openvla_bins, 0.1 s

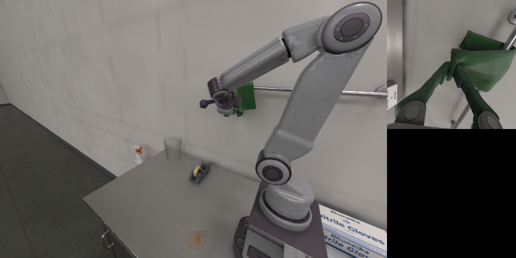R 158 -81 578, 43 14 89, 22 -97 4, 4. Camera 584, 0 -93 -38

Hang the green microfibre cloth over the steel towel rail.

128 128 128 128 128 128 0
